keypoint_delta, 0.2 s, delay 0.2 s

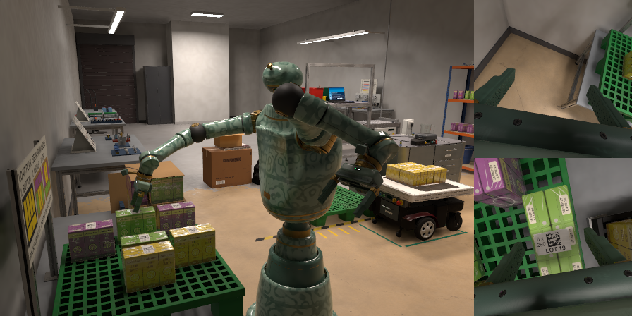R -450 544 1468, -32 94 -13, -38 0 92, 91. L 270 324 878, -63 66 -42, -56 0 83, 110. Base. Camera 838, 0 22 98, 100 0 0

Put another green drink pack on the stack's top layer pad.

R500533501500500499500500499 L500500500 B500500500
